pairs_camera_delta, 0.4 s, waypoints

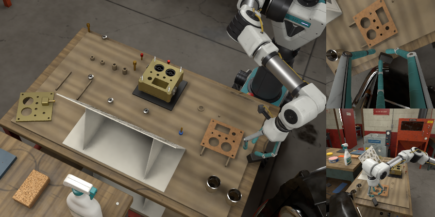R 322 139 1335, -26 44 86, 96 1 29, 37, tips 0 -25 200, 21 12 200, -21 12 200. Base. Camera 1250, 7 -56 -83

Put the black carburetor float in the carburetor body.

position x=+19 y=+28 z=+11 rotation rx=+2.8 ry=-4.4 rz=-6.0 grip=+21 thumb thumb_x=+0 thumb_y=-10 thumb_z=+0 index index_x=+10 index_y=+5 index_z=+0 middle middle_x=-10 middle_y=+5 middle_z=+0 | base forward=+0 left=+0 turn_left=+0.0
